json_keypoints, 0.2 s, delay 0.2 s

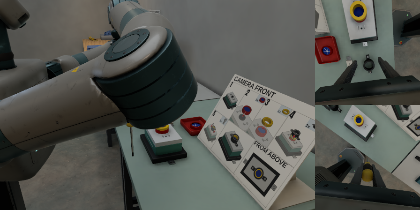R 396 -43 238, 0 0 -100, 68 -74 0, 29. L 449 321 96, 0 -1 -100, -97 -26 0, 82. Base. Camera 449 -659 511, 3 93 -37, 100 -4 -1
{"right": {"points": [396.5, -43.8, 358.0, 379.9, -25.3, 238.1, 413.0, -61.3, 237.9]}, "left": {"points": [449.1, 321.5, 216.4, 400.0, 307.5, 96.5, 498.5, 333.7, 96.4]}, "base": [0.0, 0.0, 0.000]}

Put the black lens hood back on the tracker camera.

{"right": {"points": [396.6, -44.0, 358.2, 383.2, -29.0, 238.3, 409.9, -58.1, 238.2]}, "left": {"points": [436.2, 365.8, 190.2, 386.9, 352.8, 70.2, 485.4, 379.0, 70.2]}, "base": [0.1, -0.1, 0.001]}
